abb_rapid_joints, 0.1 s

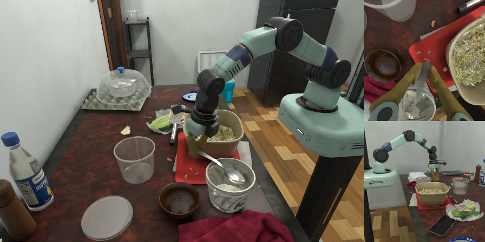R joints -13 51 76 -10 49 -110, 443 61 862, 11 -11 -99, -76 -65 -1, 11. Torso joints 708. Camera 534 583 1281, -8 -85 -51, -100 10 -1
MoveAbsJ [-13.5,51.4,75.6,-10.4,48.7,-110.1], vmax, fine, tool0;
g_MoveTo 10.9;
Set_torso [707.8];

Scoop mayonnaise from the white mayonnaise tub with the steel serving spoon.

MoveAbsJ [-13.4,51.4,75.6,-10.3,48.8,-110.2], vmax, fine, tool0;
g_MoveTo 0.0;
